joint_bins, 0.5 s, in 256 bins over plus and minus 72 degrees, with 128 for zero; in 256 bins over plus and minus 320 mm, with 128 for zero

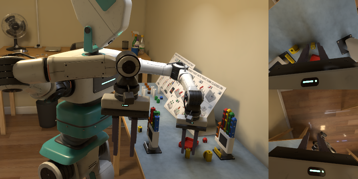R joints 138 57 -123 99 -64 96 100, 430 -331 1118, 0 0 -100, -90 -44 0, 36. L joints 83 37 -92 96 -97 84 -13, 477 167 885, 0 1 -100, -95 -31 0, 36. Torso joints 385. Base. Camera 796 -957 1553, -45 83 -32, 87 49 5

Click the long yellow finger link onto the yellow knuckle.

128 128 128 128 128 128 128 71 128 128 128 128 128 128 128 0 128 128 128 128
